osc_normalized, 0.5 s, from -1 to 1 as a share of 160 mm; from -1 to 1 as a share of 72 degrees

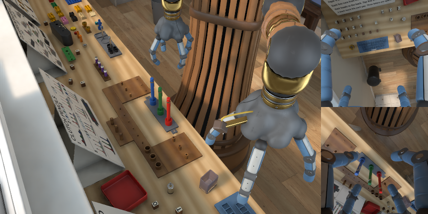R 361 -83 244, 0 0 -100, 56 83 0, 110, tips 0 -65 178, 65 0 179, 0 65 179, -64 0 179. L 848 359 440, 0 0 -100, 0 -100 0, 195, tips 0 110 179, 110 0 179, 0 -110 179, -110 0 179. Camera 1302 361 1020, -61 -33 -72, -45 89 -2

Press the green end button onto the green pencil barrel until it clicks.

done
